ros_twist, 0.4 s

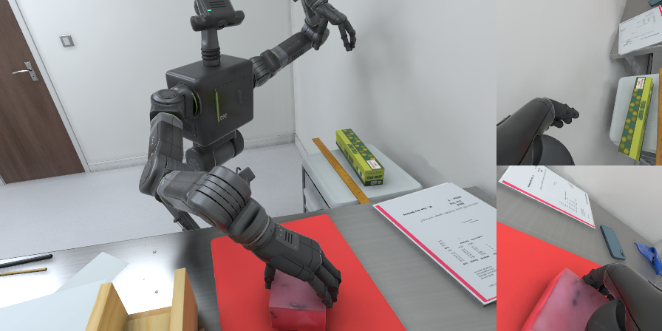R 649 -449 117, 0 0 -100, 86 50 0, 83, tips 15 -3 125, 21 95 126, 4 94 126, -13 94 122, -28 95 107. L 349 283 361, 0 0 -100, -100 0 0, 96, tips 15 12 123, 21 -106 124, 4 -106 125, -13 -107 122, -28 -104 102. Camera 841 -740 560, -59 63 -50, 77 63 -11

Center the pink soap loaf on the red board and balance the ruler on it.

right_twist: {linear: {x: 0.000, y: 0.000, z: -0.002}, angular: {x: 0.00, y: 0.00, z: 0.00}}
right_gripper: {position: 0.087}
right_thumb: {thumb_x: 0.003, thumb_y: -0.067, thumb_z: -0.004}
right_index: {index_x: 0.000, index_y: 0.031, index_z: -0.003}
right_middle: {middle_x: -0.001, middle_y: 0.027, middle_z: 0.000}
right_ring: {ring_x: -0.001, ring_y: 0.019, ring_z: 0.001}
right_little: {little_x: 0.000, little_y: 0.015, little_z: -0.004}
left_twist: {linear: {x: -0.001, y: 0.000, z: 0.000}, angular: {x: 0.00, y: 0.00, z: 0.00}}
left_gripper: {position: 0.096}
left_thumb: {thumb_x: 0.000, thumb_y: 0.000, thumb_z: 0.000}
left_index: {index_x: 0.000, index_y: 0.000, index_z: 0.000}
left_middle: {middle_x: 0.000, middle_y: 0.000, middle_z: 0.000}
left_ring: {ring_x: 0.000, ring_y: 0.000, ring_z: 0.000}
left_little: {little_x: 0.000, little_y: 0.000, little_z: 0.000}
